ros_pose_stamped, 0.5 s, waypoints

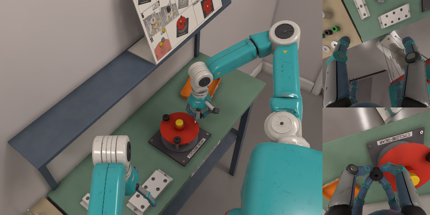R 316 -450 116, 0 0 -100, 99 11 0, 21, tips 0 -18 122, 18 0 122, 0 17 122, -17 0 123. L 419 17 322, 0 0 -100, 0 -100 0, 126, tips 0 73 123, 73 0 123, 0 -73 123, -73 0 123. Camera 197 328 1100, 21 -61 -77, -96 -27 -5
right_pose: {position: {x: 0.3165, y: -0.4495, z: 0.1161}, orientation: {x: -0.669, y: -0.744, z: 0.000, w: 0.002}}
right_gripper: {position: 0.0214}
right_thumb: {thumb_x: 0.0000, thumb_y: -0.0180, thumb_z: 0.1224}
right_index: {index_x: 0.0182, index_y: 0.0000, index_z: 0.1225}
right_middle: {middle_x: 0.0000, middle_y: 0.0168, middle_z: 0.1223}
right_ring: {ring_x: -0.0165, ring_y: 0.0000, ring_z: 0.1226}
left_pose: {position: {x: 0.4188, y: 0.0169, z: 0.3224}, orientation: {x: 1.000, y: 0.000, z: -0.001, w: 0.000}}
left_gripper: {position: 0.1261}
left_thumb: {thumb_x: 0.0000, thumb_y: 0.0727, thumb_z: 0.1231}
left_index: {index_x: 0.0728, index_y: 0.0000, index_z: 0.1231}
left_middle: {middle_x: 0.0000, middle_y: -0.0728, middle_z: 0.1231}
left_ring: {ring_x: -0.0728, ring_y: 0.0000, ring_z: 0.1231}

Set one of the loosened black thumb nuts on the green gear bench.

right_pose: {position: {x: 0.2884, y: -0.4804, z: 0.0915}, orientation: {x: -0.949, y: -0.316, z: 0.003, w: 0.003}}
right_gripper: {position: 0.0064}
right_thumb: {thumb_x: 0.0000, thumb_y: -0.0042, thumb_z: 0.1152}
right_index: {index_x: -0.0038, index_y: 0.0000, index_z: 0.1099}
right_middle: {middle_x: 0.0020, middle_y: -0.0032, middle_z: 0.1113}
right_ring: {ring_x: 0.0040, ring_y: 0.0000, ring_z: 0.1111}
left_pose: {position: {x: 0.4187, y: 0.0170, z: 0.3225}, orientation: {x: 1.000, y: 0.000, z: -0.001, w: 0.000}}
